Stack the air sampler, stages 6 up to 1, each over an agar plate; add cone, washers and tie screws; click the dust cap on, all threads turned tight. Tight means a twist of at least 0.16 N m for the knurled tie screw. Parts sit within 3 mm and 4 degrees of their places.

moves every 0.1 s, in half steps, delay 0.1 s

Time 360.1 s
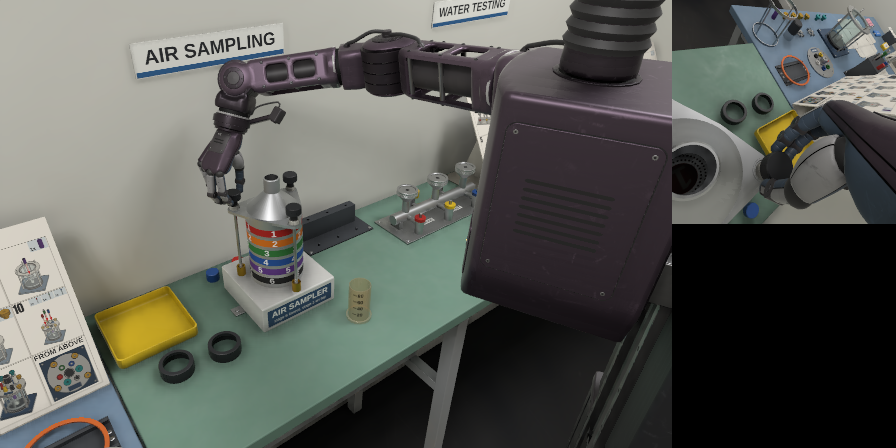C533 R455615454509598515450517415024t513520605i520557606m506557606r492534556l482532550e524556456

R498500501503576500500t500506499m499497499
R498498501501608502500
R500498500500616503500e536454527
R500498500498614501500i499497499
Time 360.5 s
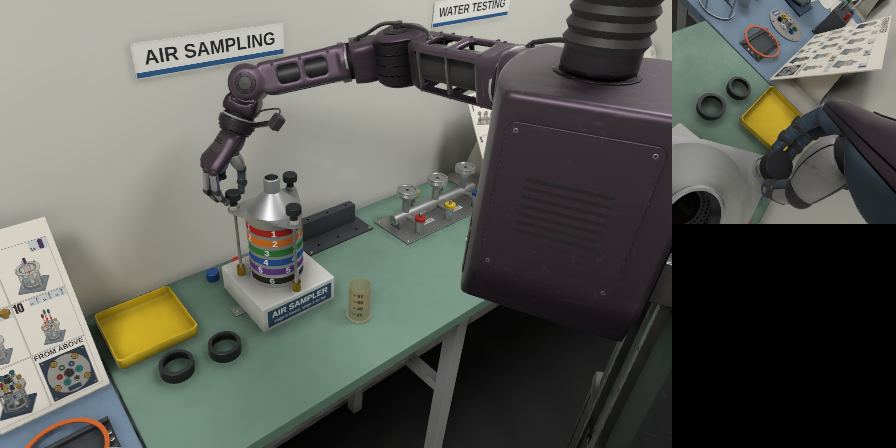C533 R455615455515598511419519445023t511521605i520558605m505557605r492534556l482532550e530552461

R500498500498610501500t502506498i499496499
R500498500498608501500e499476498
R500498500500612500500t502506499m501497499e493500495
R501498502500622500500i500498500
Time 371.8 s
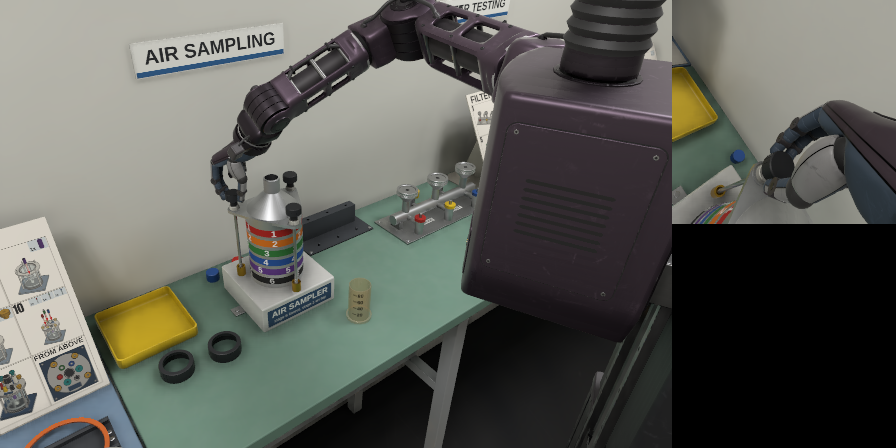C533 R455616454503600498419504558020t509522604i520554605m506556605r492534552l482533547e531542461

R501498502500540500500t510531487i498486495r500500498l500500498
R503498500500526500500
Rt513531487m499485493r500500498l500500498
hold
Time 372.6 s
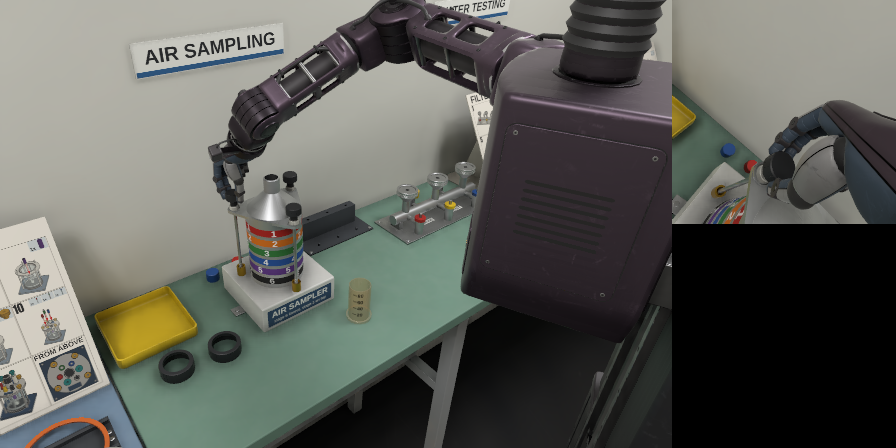C533 R455616454502600497436504577019t507523604i521553605m506556605r492534548l482534543e527542459

R500498500500506500500
R500498500500518500500
R502498499500528500500
R502498499500532500500t514532486i496486495m498484493r500501499
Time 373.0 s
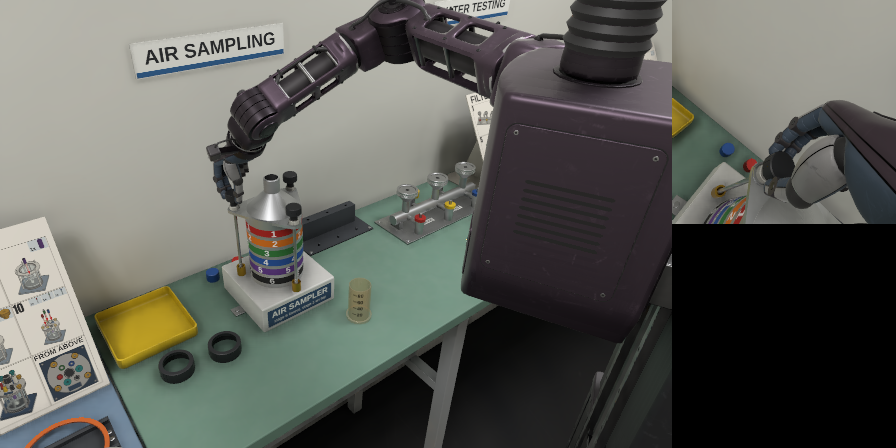C533 R455616454502600497440504580019t510522605i521553605m506556605r491535547l482535543e527543458

R503498500500526500500
R503498500
hold
R503498500
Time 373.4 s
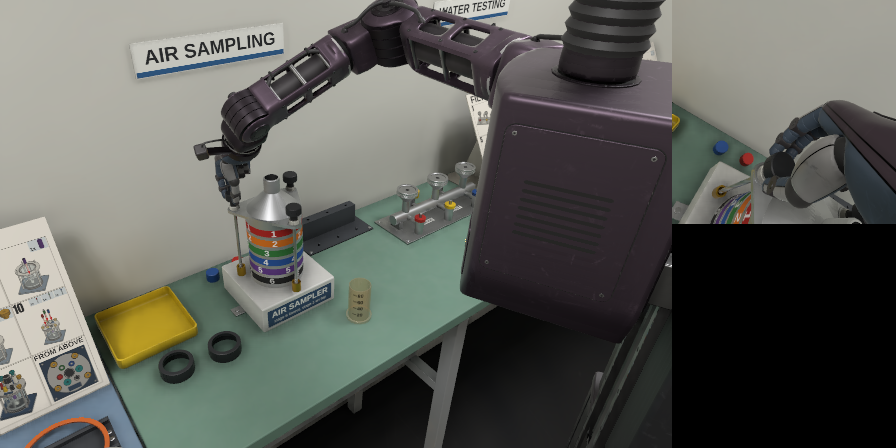C533 R454616454502600496453504588019t511522605i520553605m505556605r491536547l482535542e524543457

hold
Rt510525491i498489496m500488495
Rt503509498i499496499m500496499
Rt500499500i500501500m500501500
Rt500497500i500503500m500503500
Rt500496500i500505500m500505500
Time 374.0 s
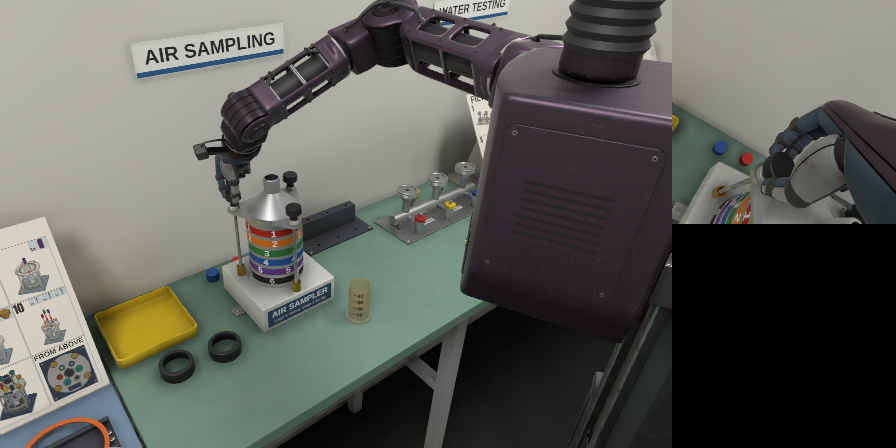C533 R455616455502600496453504588022t512521605i521554605m505557605r491536547l482535542e524543457

Rt500492499i500510500m500509500r500500503l500499501
Rt500494499i499508500m500505500r500499503l500499504
Rt500498500m500502500r500498506
R500496497i499501500r500500504l501499505
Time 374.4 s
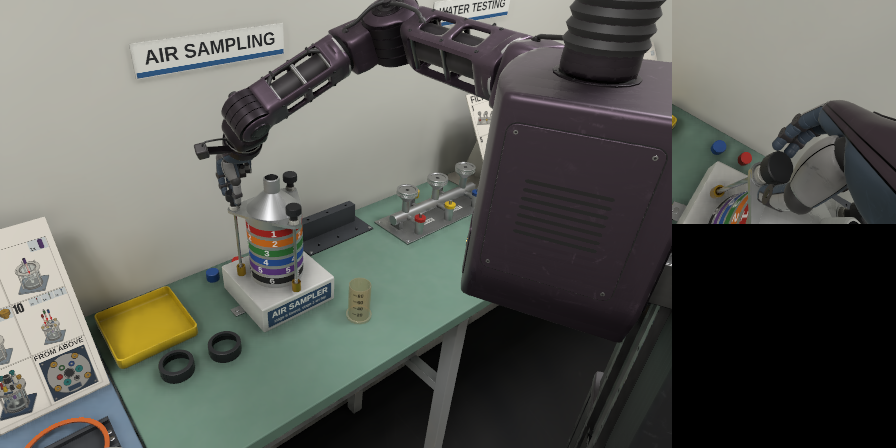C533 R455616455502600496454504589037t512514604i521563605m505564605r492535549l482534544e524543457

R500484497r500500503
R500470497r500500502l501499503e502476499
R502460496e506470500
R502458496r500500502l500500501
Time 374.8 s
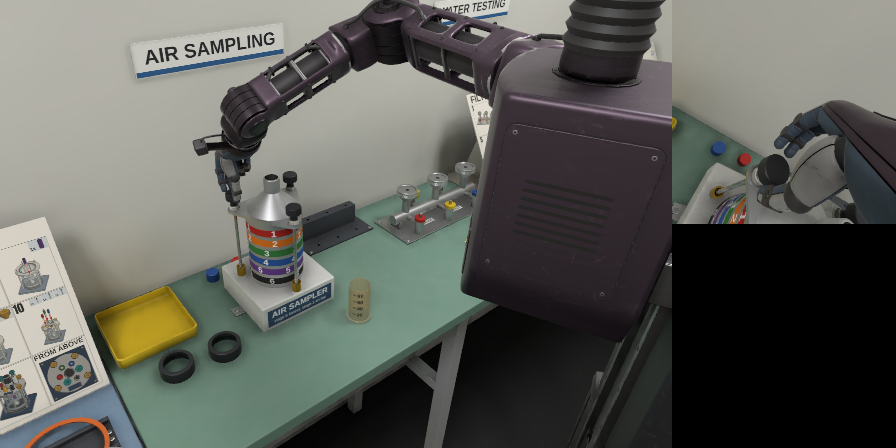C533 R455613455502600496454504588037t512514605i520564605m505564605r492534553l482533549e525541457

R500470497r500500501
hold
hold
hold
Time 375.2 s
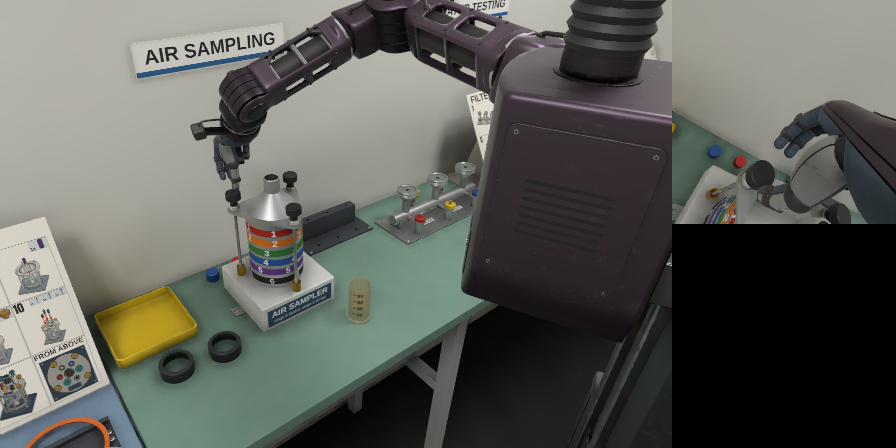C533 R455607455502600496454504589037t512514605i520564605m505564605r492534555l482533550e525538457

hold
hold
Re503504500
R502496499e504510502
Re506514500
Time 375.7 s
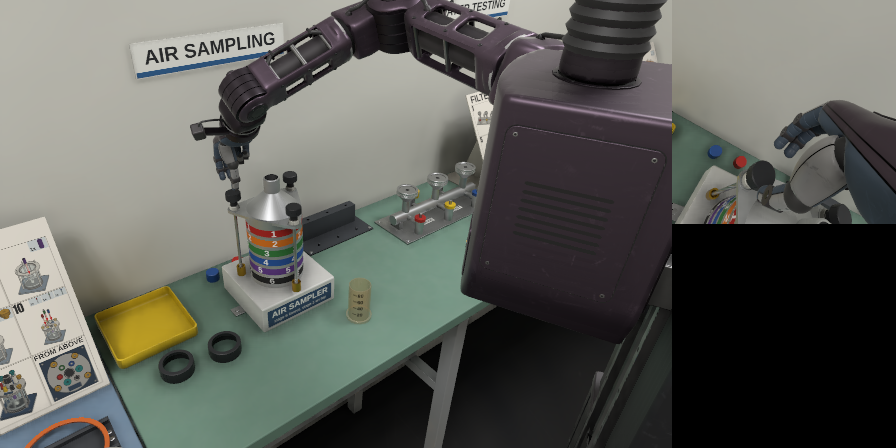C533 R455608455502600496454504588037t512514605i520564605m505564605r492534555l482533550e525538457

R500496497e506516500
R502500496e506518500
Re506516500
R502500496
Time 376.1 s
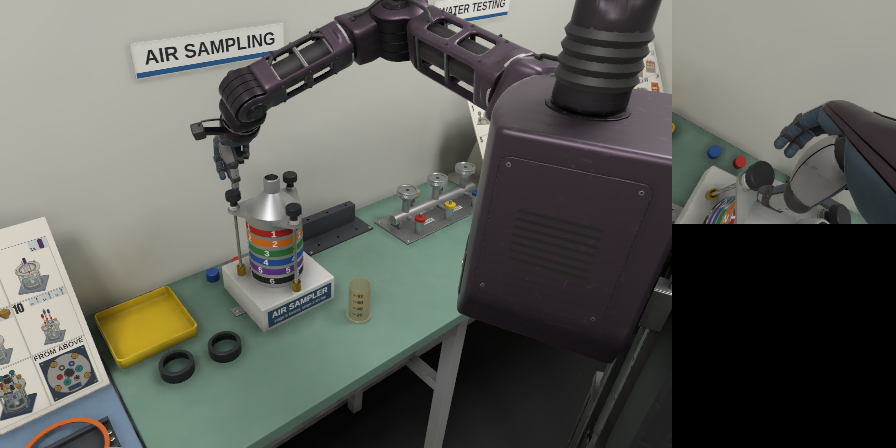C533 R455607455502600496454504588037t512514605i520564605m505564605r492534555l482533550e527541457

hold
hold
hold
hold
R500498497
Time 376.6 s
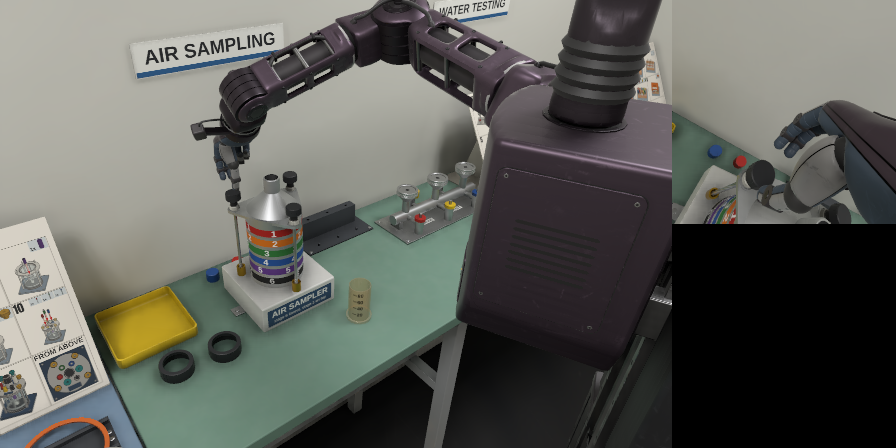C533 R455608455502600496454504588037t512514605i520564605m505564605r492534555l482533550e527542457

R498498494 B500500498
R494498490 B500500496
R490500485500498500500 B500500493
R486500480500496500500 B500500490
R482498476500494500500 B500500487
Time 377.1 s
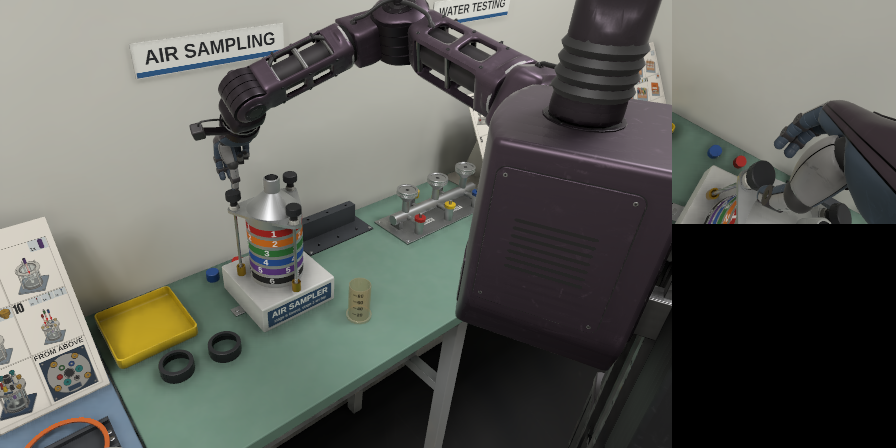C533 R455608455502600496454504589037t512514605i520564605m505564605r492534555l482533550e527543457

R479498473500494500500 B500500485
R477498470500492500500 B500500484
R473500465500492500500 B500500482
R470500462500492500500 B500500480
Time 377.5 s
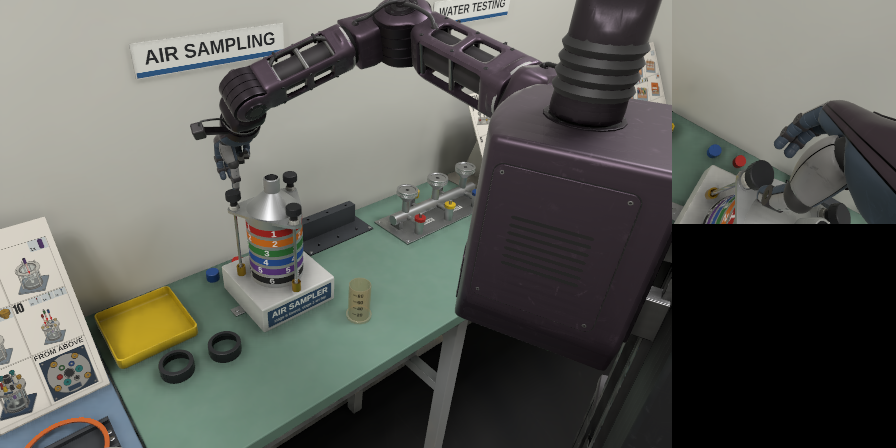C533 R455607455502600496454504589037t512514605i520564605m505564605r492534555l482533550e528543456

R469500461501492502500 B500500478
R468498459501490502500 B500500478
R465498456500490500500 B500500477
R465498456500490500500 B500500476
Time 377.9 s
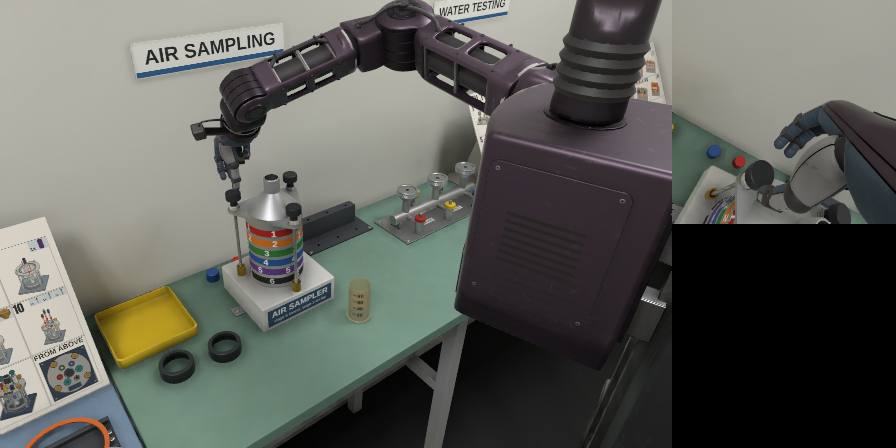C533 R455608455502600496454504589037t512514605i520564605m505564605r492534555l482533550e529544454

R465500456500490500500e468500472 B500500476
R463498458500488500500 B500500476
R465498456500488500500 B500500477
R466498458501490502500 B500500477
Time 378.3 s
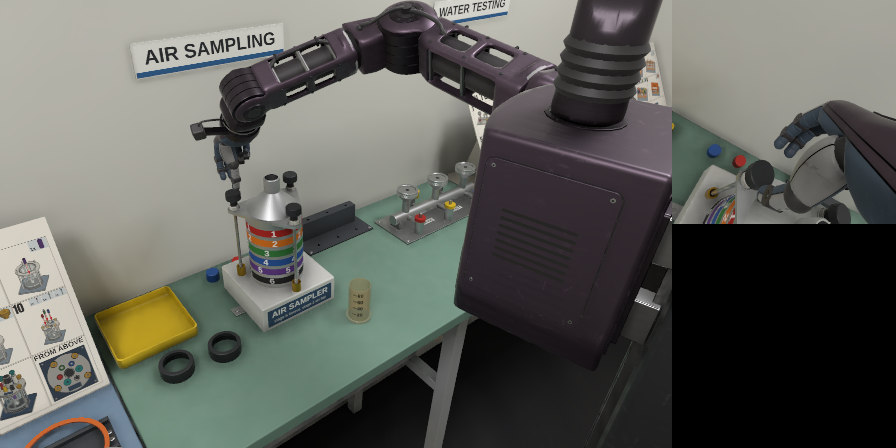C533 R455607455502600496454504589037t512514605i520564605m505564605r492534555l482533550e529545452

R468500459501492502500 B500500478
R467498462500492500500 B500500479
R472498464500492500500 B500500481
R474498467500492500500 B500500482
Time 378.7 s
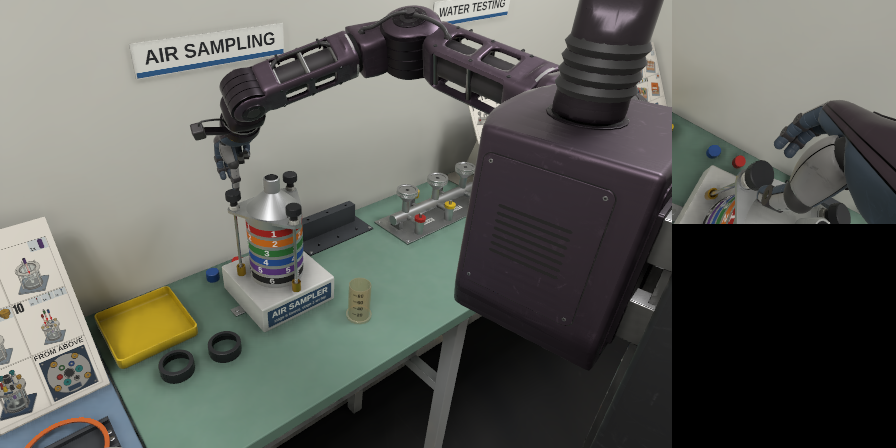C533 R455607455502600496454504589037t512514605i520564605m505564605r492534555l482533550e530546449

R478500471500494500500 B500500484
R481500474500494500500 B500500487
R482500479 B500500489
R486498483501496502500e490494488 B500500491
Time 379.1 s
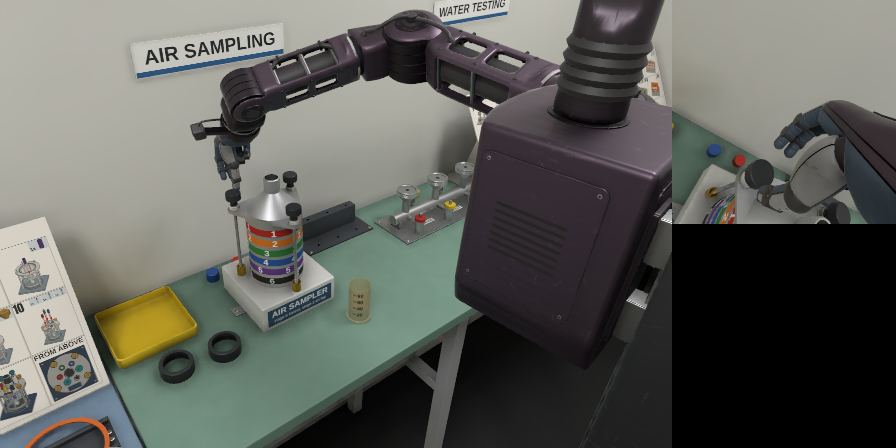C533 R455608455502600496454504589037t512514605i520564605m505564605r492534555l482533550e531547448

R491498487 B500500494
R495498491500498500500 B500500497
hold
hold
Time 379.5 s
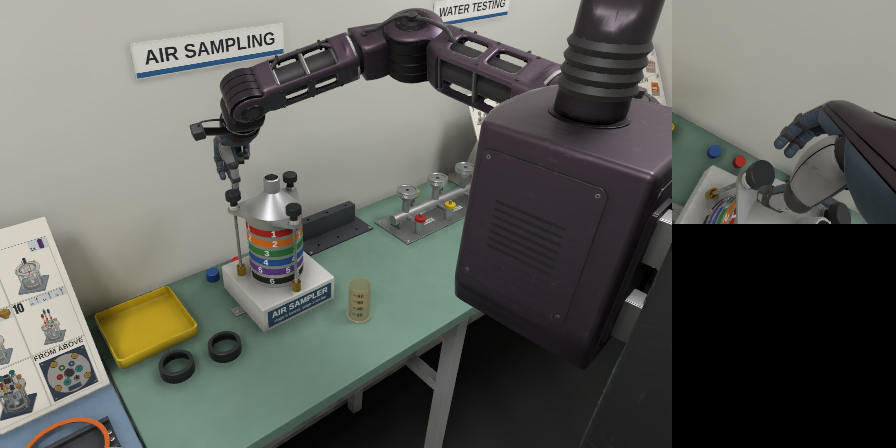C533 R455608455502600496454504589037t512514605i520564605m505564605r492534555l482533550e531546447

hold
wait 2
R500496497e500504500
Re502506499
Re502510499
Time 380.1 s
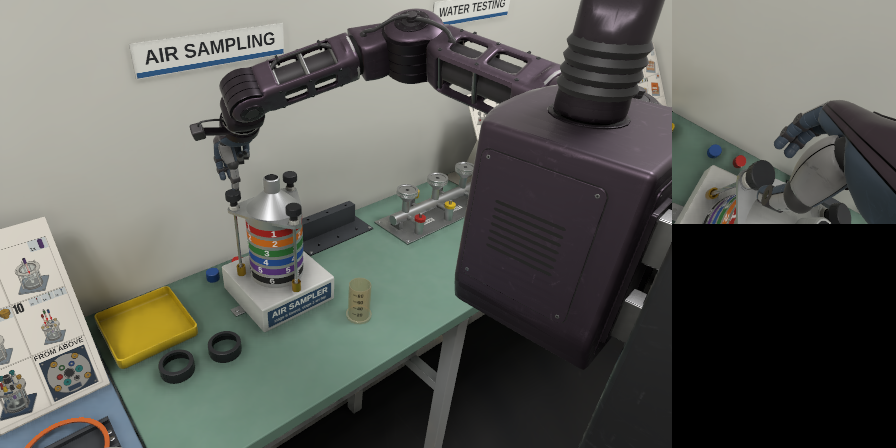C533 R455608455502600496454504589037t512514605i520564605m505564605r492534555l482533550e531547446

Re504512499
Re504516499
Re504518499
Re503518497
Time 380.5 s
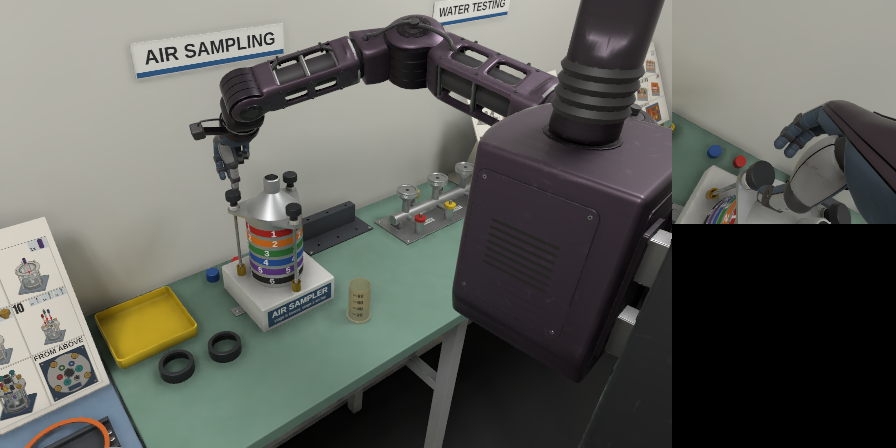C533 R455607455502600496454504589037t512514605i520564605m505564605r492534555l482533550e531549446

Re503518497
Re503520497
Re503520497
Re503520495
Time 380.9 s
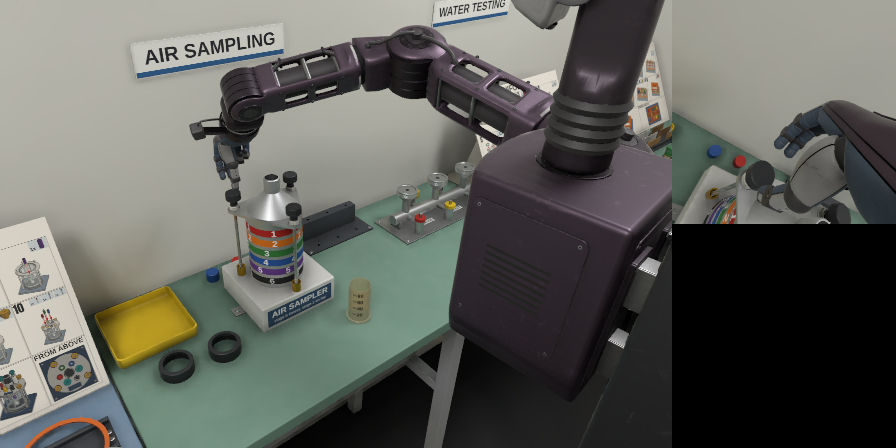C533 R455607455502600496454504589037t512514605i520564605m505564605r492534555l482533550e532553446

Re503522495
Re502524493
R500498497e502524493
Re502524493
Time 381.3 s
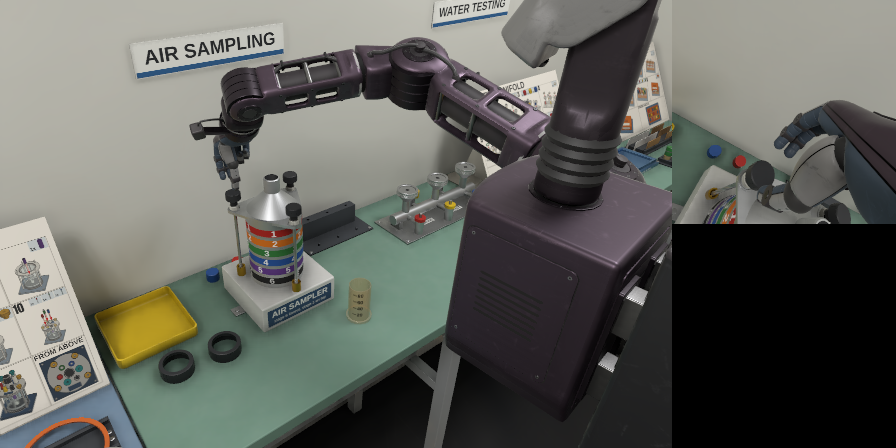C533 R455607455502600496454504589037t512514605i520564605m505564605r492534555l482533550e533557445

Re502520493
R500500497e500516494
Re500512497
hold
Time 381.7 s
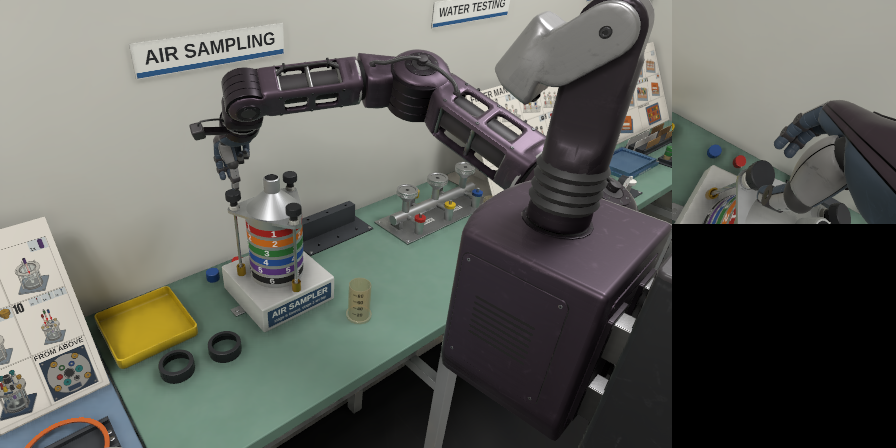C533 R455608455502600496454504589037t512514605i520564605m505564605r492534555l482533550e533561444

hold
hold
R503478497t500496500i500505500m500505500e505482493
R511456501e512462490
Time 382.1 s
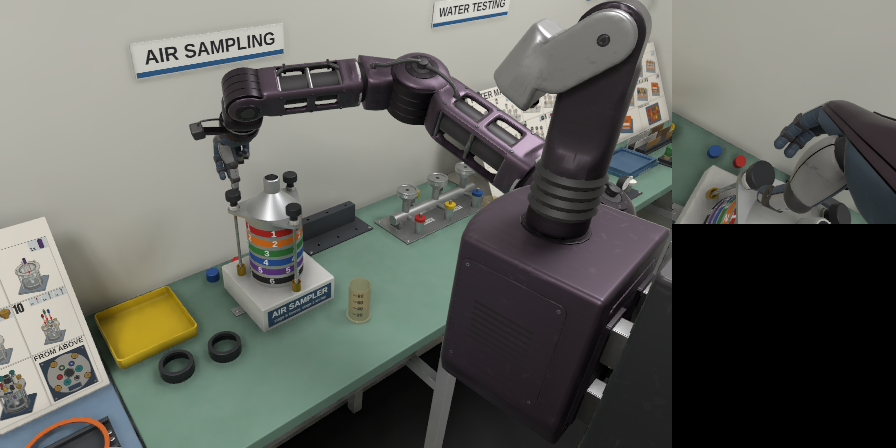C533 R455607455502600496454504589037t512514605i520564605m505564605r492534555l482533550e533562444

R532448507501498502500e536444498
R560460517i500501500e559438513
R590488528500498500500e587440528
R614514537500498500500e606448538
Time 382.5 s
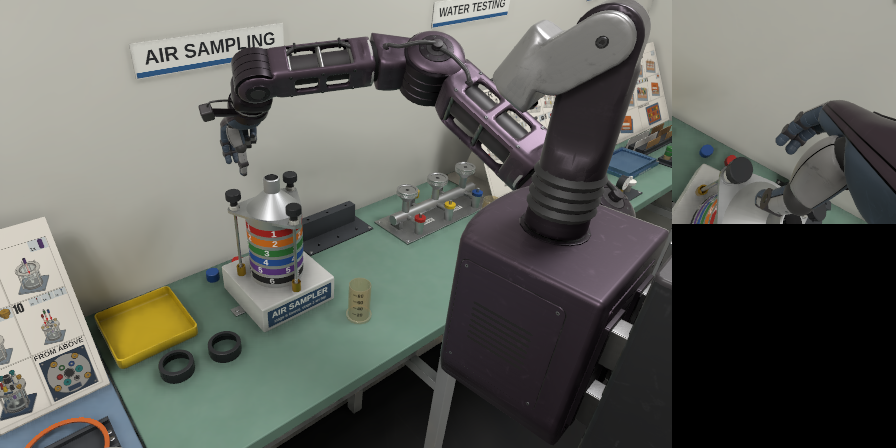C533 R460600457501600497453503588045t512511605i520569605m505569605r492534555l482533550e539552443

R626534539500496500500e617470547
R630540538e624498555
R630542538500496497500
R630542538500496497500
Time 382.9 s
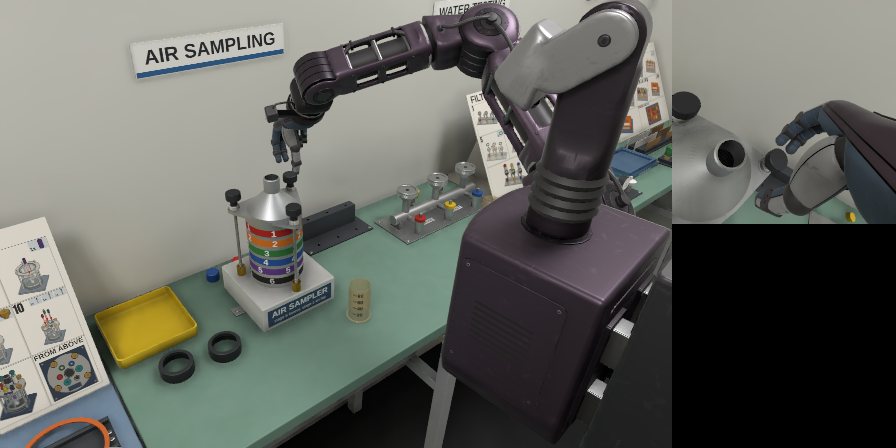C533 R484604464501600497452503588045t512511605i520569605m505569605r492534555l482533550e562546452

R628540538
R630540538500498500500
R629540539500496500500
R628540538502496499500
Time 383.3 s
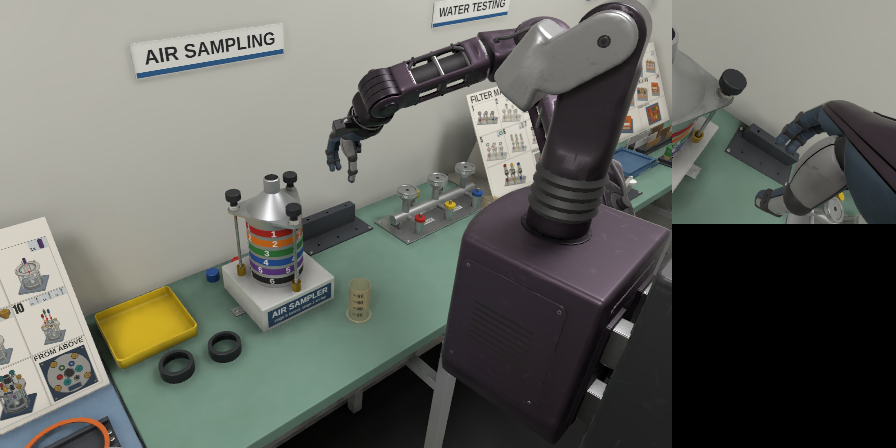C533 R509613472501600497450503587045t512511605i520569605m505569605r492534555l482533550e587553460

R629542539e641590498
R629542539502498499500e642604484
R629542539e633612467
R629542539502496499500e626612450
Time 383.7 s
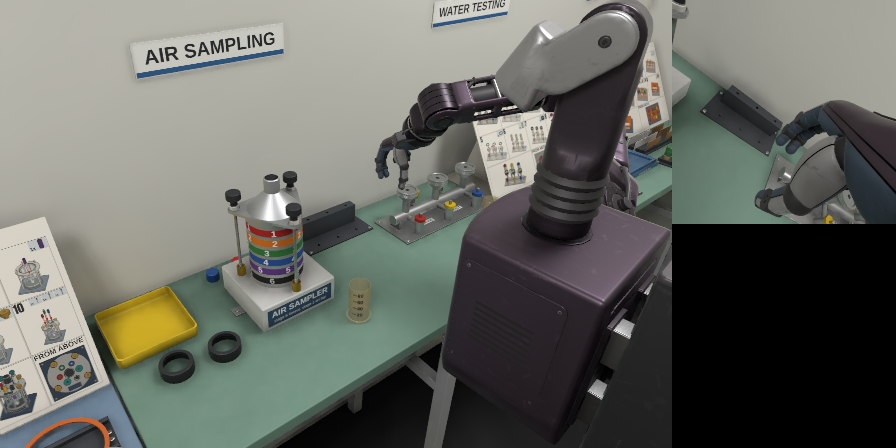C533 R535621480501600498448502585045t512511605i520569605m505569605r492534555l482533550e615569460

R629540539
R630542541502498499500
R627540541500498500500
R627542541500496500500
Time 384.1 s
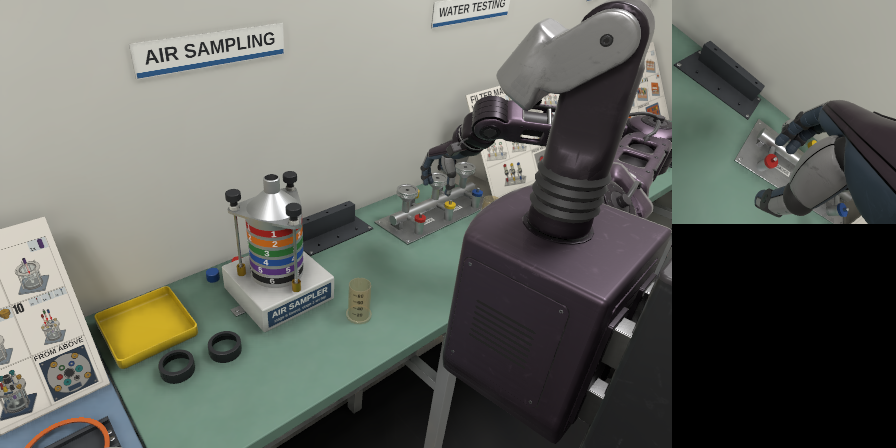C533 R560629488501600499446502584045t512511605i520569605m505569605r492534555l482533550e637590448

R630542541502496499500
R630542541
R627540541502498499500
R625540541502496499500
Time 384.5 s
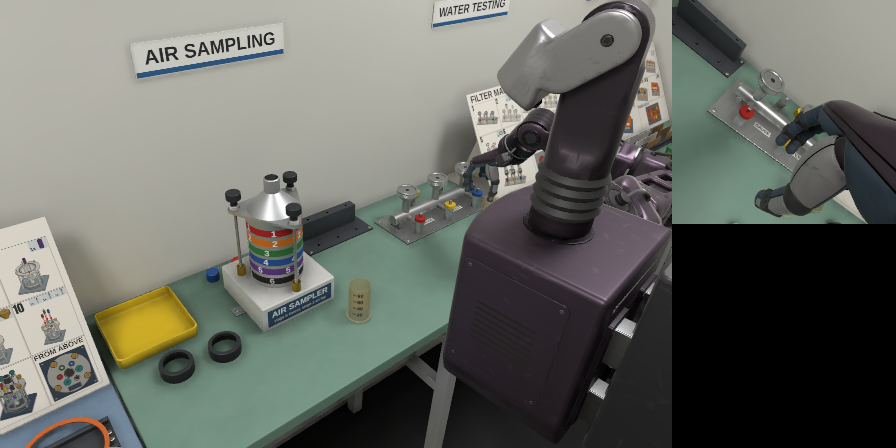C533 R586637497500600499444501583045t512511605i520569605m505569605r492534555l482533550e648602433

R629540542502496499500
R627542541502496499500e507518478
R623546539e499518493
R614552537502496499500e492516507
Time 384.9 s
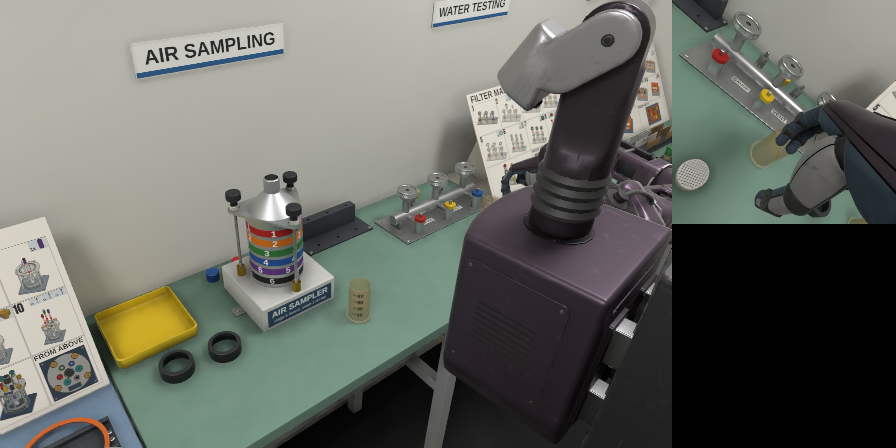C533 R611645505500600499442501582045t512511605i520569605m505569605r492534555l482533550e651605426

R591566530e489514515
R564578522502498499500
R533574511502498499500
R514558504
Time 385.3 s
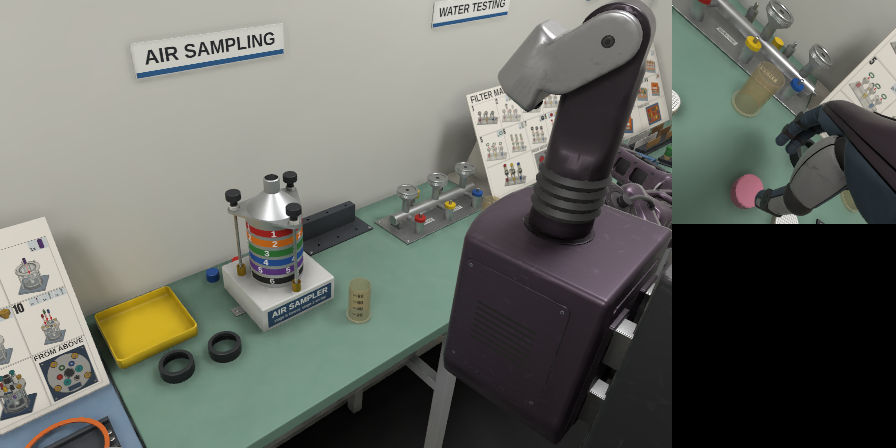C533 R630658511499600499441500581045t512511605i520569605m505569605r492534555l482533550e649609428

R502532499
hold
hold
hold
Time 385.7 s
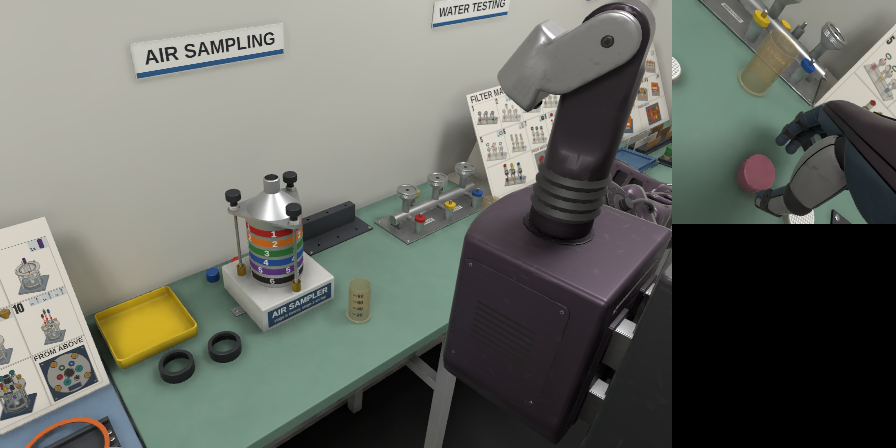C533 R632666511500600500440500580045t512511605i520569605m505569605r492534555l482533550e648611429

hold
R497498500
R496498501
hold
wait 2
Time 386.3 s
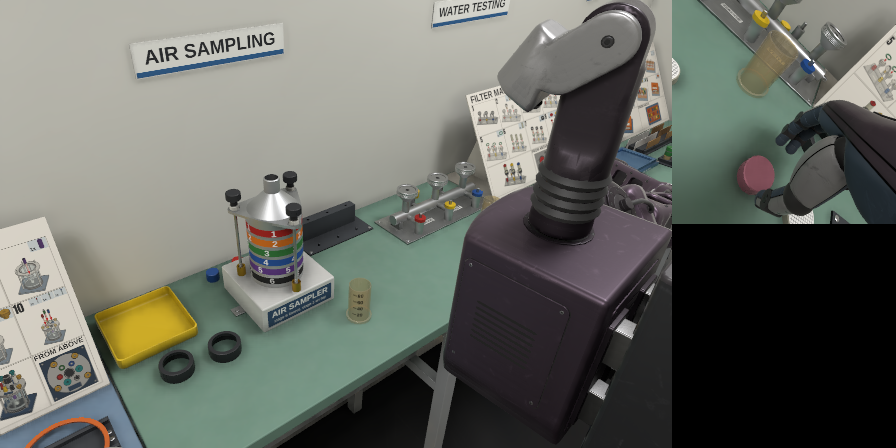C533 R632666512500600500440500580045t512511605i520569605m505569605r492534555l482533550e648610429

R496518495
R495536494
R496542495
R496534498
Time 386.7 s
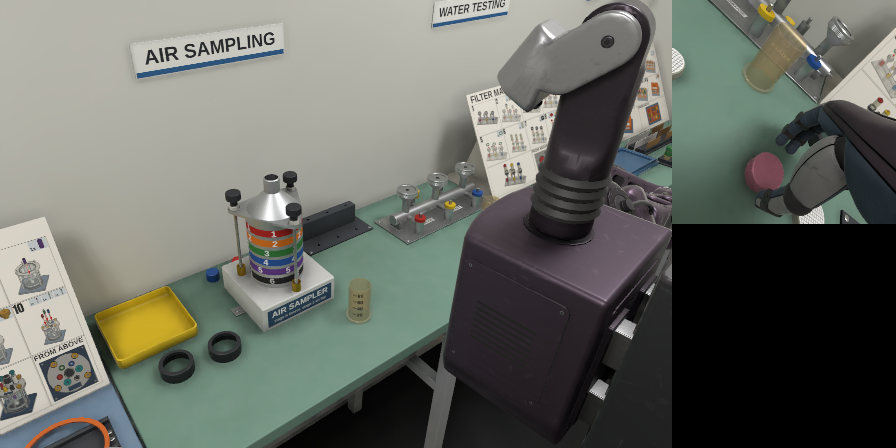C533 R632670511500600500440500580045t512511605i520569605m505569605r492534555l482533550e647612429

R497518500
hold
R499500498
Rt501505500i500495500m500495500
hold
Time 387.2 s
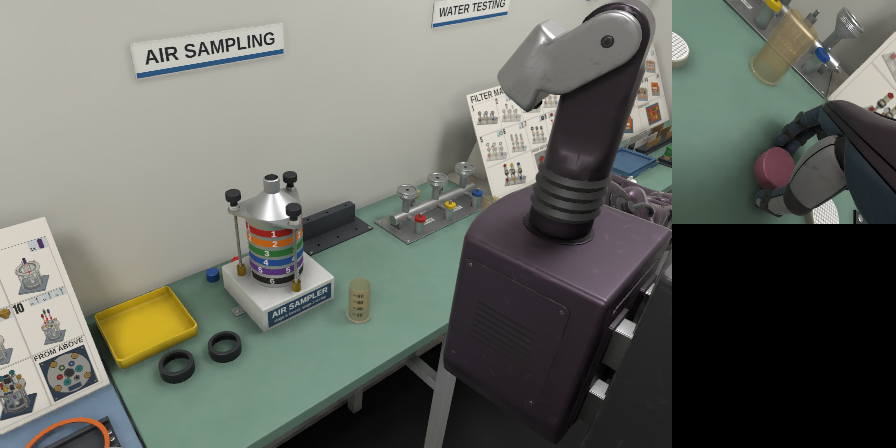C533 R631674511500600500440500580045t512511605i520569605m505569605r492534555l482533550e646613430

Rt500505500i500495500m500495500
Rt500505500i500495500m500495500
Rt500505500i500494500m500495500
Rt500505500i500495500m500495500
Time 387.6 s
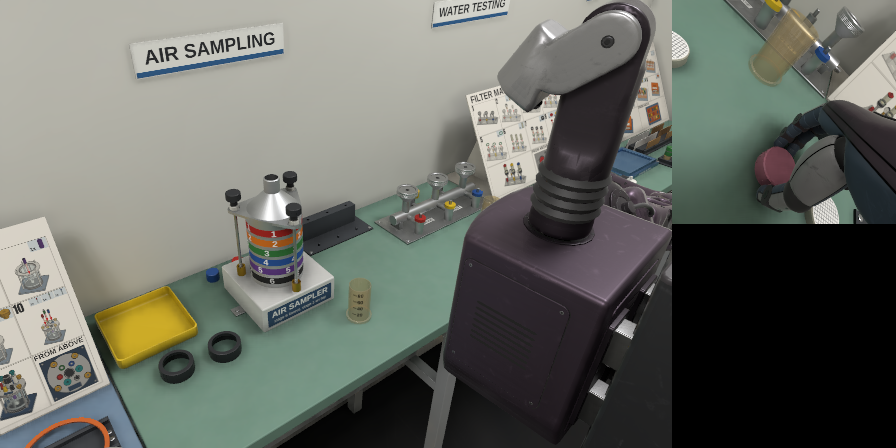C533 R632674511500600500440500580034t513515605i520562606m505563605r492534555l482533550e646613430

Rt500501500i500499500m500495500
Rt500506498i500497499m500498499
Rt501515496i499493498m500495498r500500498l500501499
Rt502523494i499490498m500492497l501500498
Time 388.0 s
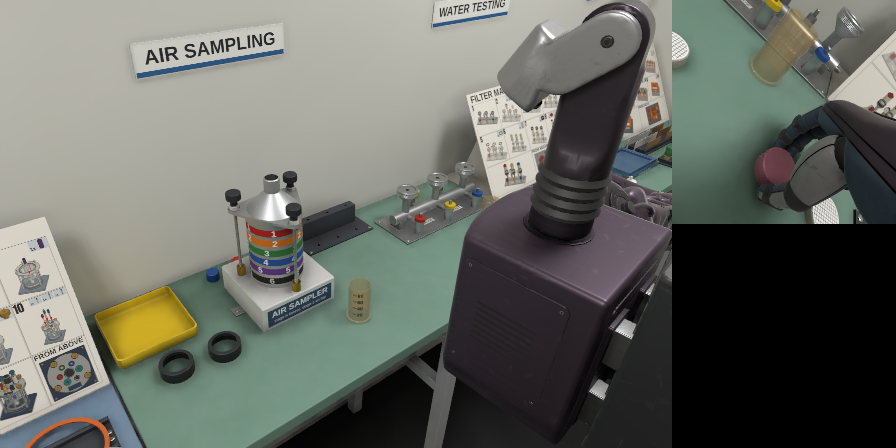C533 R631674511500600500440500580030t513516605i520560605m505559605r492534555l482533550e646613430

Rt502523494i499489497m500491497r500500498l501500498
Rt502521494m500490496r500500498l501500498
Ri498488497r500500498l500500498
Rr500500498l500500498
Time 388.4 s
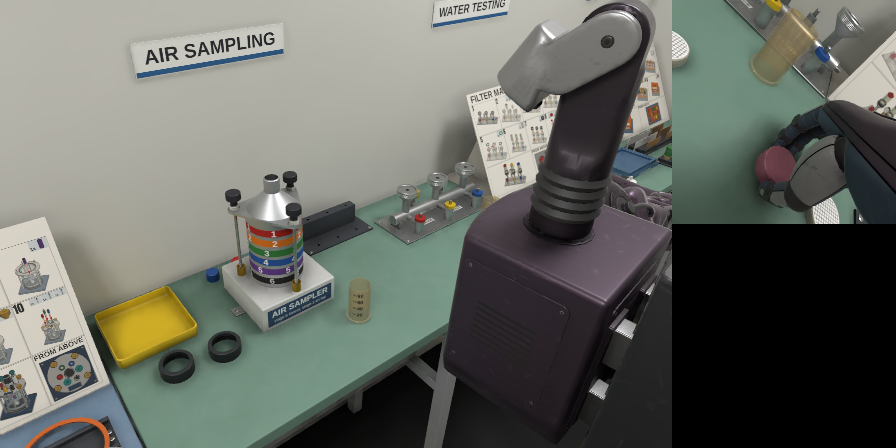C533 R632674511500600500440500580028t513518604i521559605m505559605r492534552l483533547e646613430

Rr500500498l500500498
hold
R499490498t502521494m500491497r500500498l500501498
R496474498
R484454493
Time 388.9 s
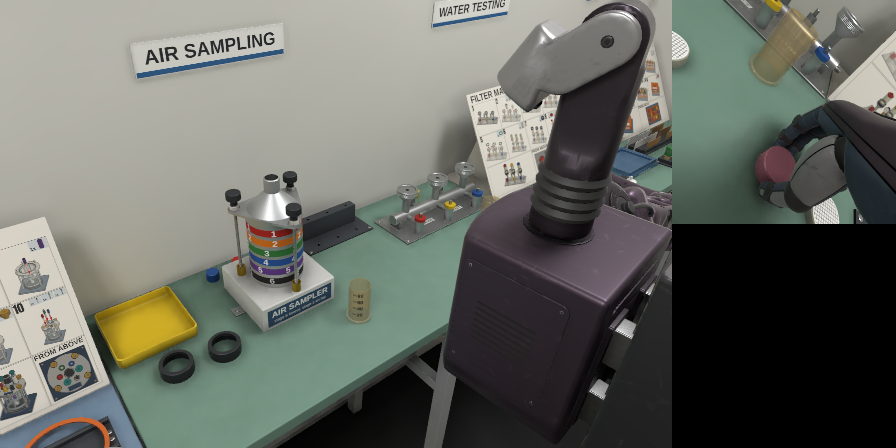C533 R632673511500600500440500580028t513518604i520559605m505559605r492534550l482533545e647613430

R461434486r500501498l500501499
R434428475e519480479
R409434468e514486483
R395444464e509486489
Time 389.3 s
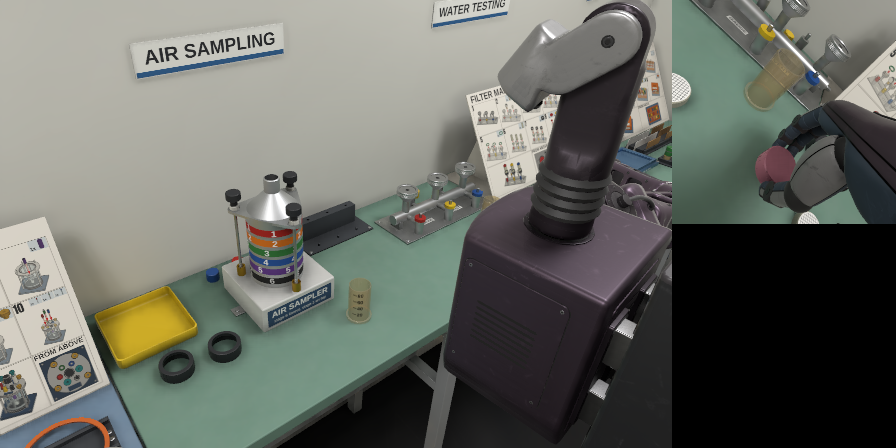C533 R625662509500600500440500580028t513518604i520559605m505559605r492535548l482535543e650609427

R389450463e504486499
R388454462r499501499
R388454462
R387454460
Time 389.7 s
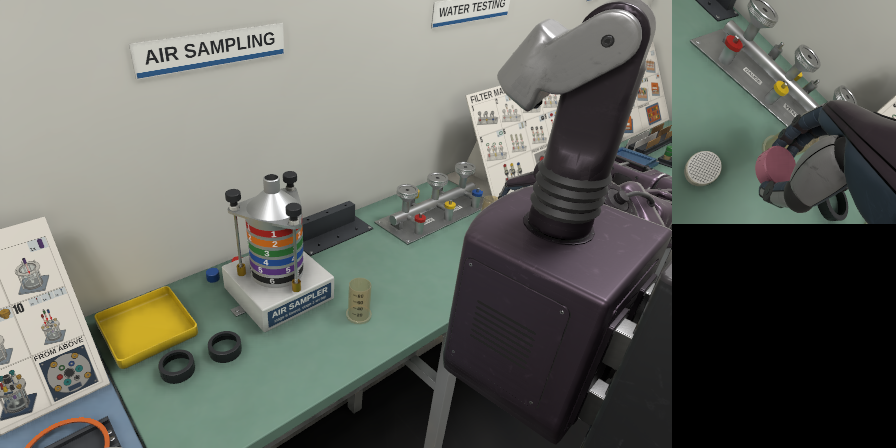C533 R604652502501600500440500580028t513518604i520559605m505559605r492535547l482535543e651606426

R387452460e485484534
R390454460
R388452462
R388454462
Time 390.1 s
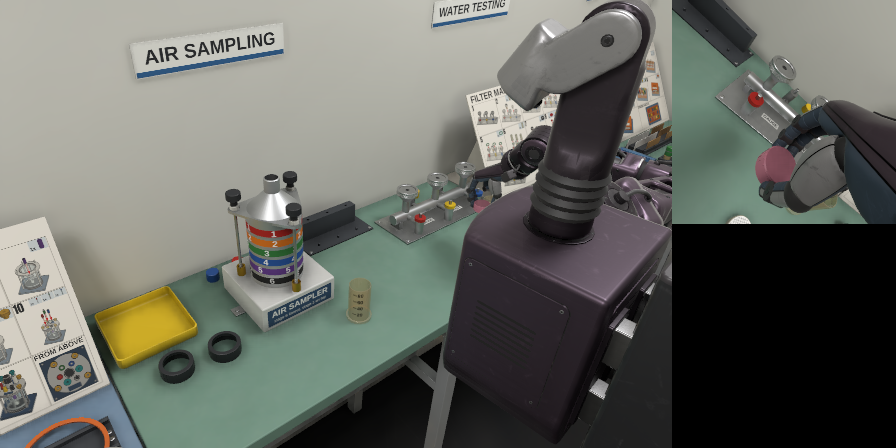C533 R583643495500600500440500580028t513518604i520559605m505559605r491536547l482535543e648602433

R388454462
R390454460
R390454460
R387452460
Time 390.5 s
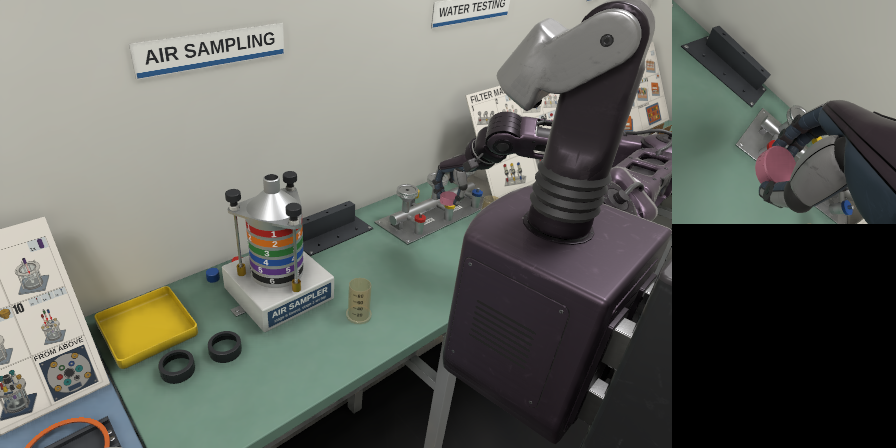C533 R561634487501600500440500580028t513518604i520559605m505559605r491536547l482535543e639592446

R390454460
R390454460e404422551
R388452459
R388450462
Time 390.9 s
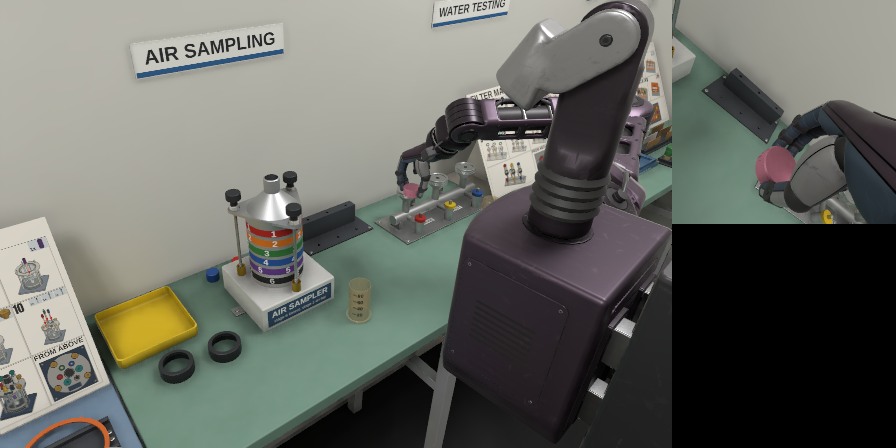C533 R540625480500600500440501580028t513518604i520559605m505559605r491536547l482535543e622578458

R388452459
R388454459
R391454459
R390452460e387444492
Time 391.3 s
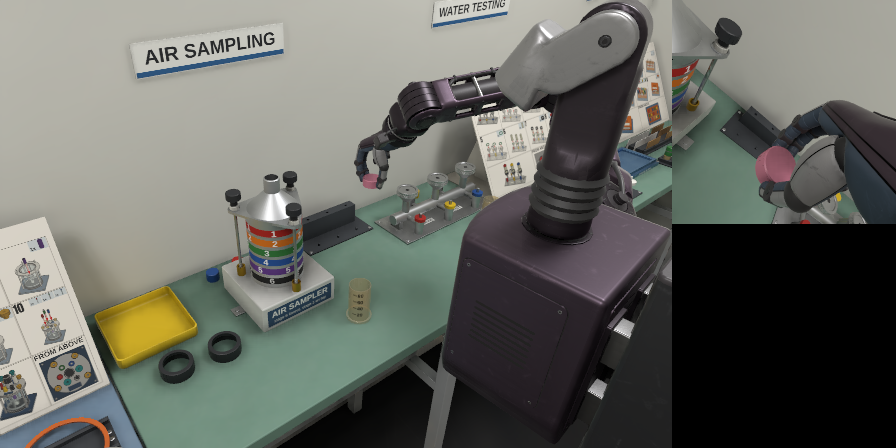C533 R518616472501600500441501580028t513518604i520559605m505559605r491536547l482535543e599564463

R388452459e388434475
R391452459e392440466
R391452459e395458464
R392456461e399470463
